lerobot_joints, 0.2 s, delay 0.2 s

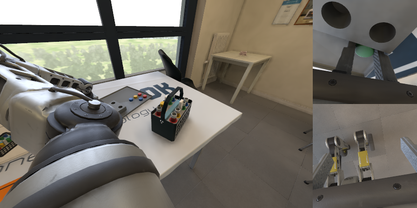R joints 107 49 -70 112 -65 115 -109, 351 -198 1047, 0 0 -100, 0 -100 0, 110. L joints 63 130 -107 92 -94 50 -92, -4 709 771, -17 28 -94, -86 -52 0, 29. Torso joints 304. Base. Head 58 36. Camera 86 74 1193, 43 69 -59, 85 -53 0
{"right_j1.pos": 107.1, "right_j2.pos": 49.0, "right_j3.pos": -70.0, "right_j4.pos": 111.9, "right_j5.pos": -65.2, "right_j6.pos": 115.2, "right_j7.pos": -109.5, "right_grip.pos": 100, "left_j1.pos": 62.6, "left_j2.pos": 130.4, "left_j3.pos": -106.6, "left_j4.pos": 91.6, "left_j5.pos": -93.7, "left_j6.pos": 49.8, "left_j7.pos": -91.9, "left_grip.pos": 26, "t1.pos": 303.8, "forward.pos": 0.0, "left.pos": 0.0, "turn_left.pos": 0.0, "pan.pos": 58.0, "tilt.pos": 35.9}

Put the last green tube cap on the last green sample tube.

{"right_j1.pos": 107.1, "right_j2.pos": 49.0, "right_j3.pos": -70.0, "right_j4.pos": 111.9, "right_j5.pos": -65.3, "right_j6.pos": 115.2, "right_j7.pos": -109.5, "right_grip.pos": 100, "left_j1.pos": 61.2, "left_j2.pos": 132.3, "left_j3.pos": -103.6, "left_j4.pos": 92.8, "left_j5.pos": -92.5, "left_j6.pos": 51.7, "left_j7.pos": -93.1, "left_grip.pos": 0, "t1.pos": 303.8, "forward.pos": 0.0, "left.pos": 0.0, "turn_left.pos": 0.0, "pan.pos": 57.9, "tilt.pos": 35.9}
